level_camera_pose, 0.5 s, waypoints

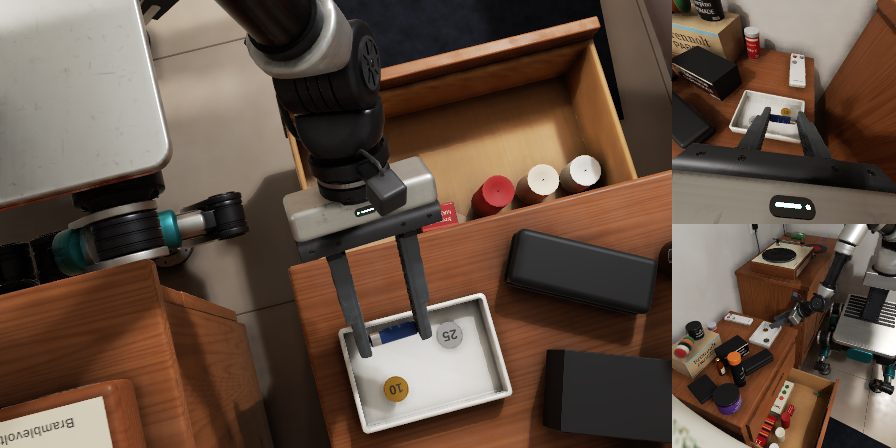R 57 757 16, 23 62 -75, -96 -1 -30, 49. Camera 1376, 0 99 16, 100 0 0
R514689254523562425404499470049

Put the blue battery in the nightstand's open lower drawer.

R512692281538567436419492443040
